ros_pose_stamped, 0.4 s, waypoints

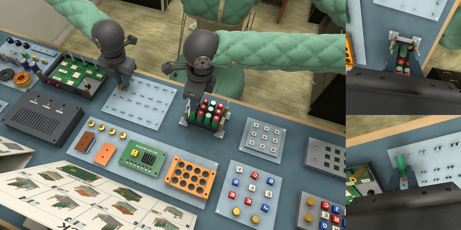R 699 -154 14, 0 1 -100, -1 100 1, 17. L 722 120 81, 1 0 -100, -100 0 -1, 29. Base. Camera 1134 222 698, -47 -21 -86, -38 93 -1
right_pose: {position: {x: 0.6986, y: -0.1539, z: 0.0143}, orientation: {x: -0.003, y: 1.000, z: 0.006, w: 0.000}}
right_gripper: {position: 0.0175}
left_pose: {position: {x: 0.7225, y: 0.1204, z: 0.0813}, orientation: {x: -0.709, y: 0.705, z: -0.001, w: 0.004}}
left_gripper: {position: 0.0285}
base: {forward: 0.0000, left: 0.0000, turn_left: 0.000}

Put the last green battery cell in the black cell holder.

right_pose: {position: {x: 0.6989, y: -0.1544, z: 0.0230}, orientation: {x: -0.003, y: 1.000, z: 0.005, w: -0.003}}
right_gripper: {position: 0.0000}
left_pose: {position: {x: 0.7229, y: 0.1209, z: 0.0865}, orientation: {x: -0.706, y: 0.708, z: -0.001, w: -0.003}}
left_gripper: {position: 0.0317}
base: {forward: -0.0004, left: -0.0001, turn_left: -0.001}
